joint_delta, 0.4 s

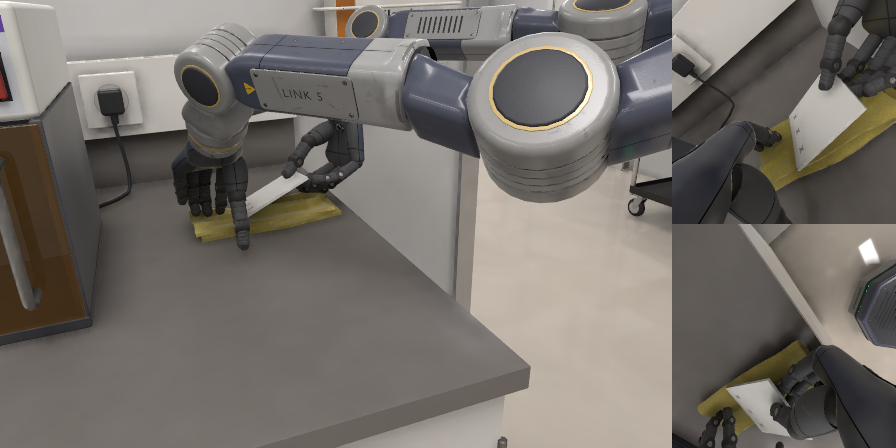R joints -27 80 74 33 -40 -81 114, 712 30 50, 44 82 -36, -25 -27 -93, 0, tips 16 39 124, 21 54 125, 4 51 125, -12 48 121, -28 50 109. L joints 10 76 -43 23 64 -62 -39, 743 150 20, 1 -1 -100, -78 62 -2, 96, tips 15 18 120, 21 -111 122, 4 -113 122, -12 -112 118, -28 -110 98. Torso joints 525. Camera 333 671 277, 41 -83 -38, -91 -42 -4

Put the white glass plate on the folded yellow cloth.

R511500495475493505514500t501519492i499489496m501495497r500498499l500499500 L495498503487501509491500t500500500i501496497m500500500r500500500l500501500
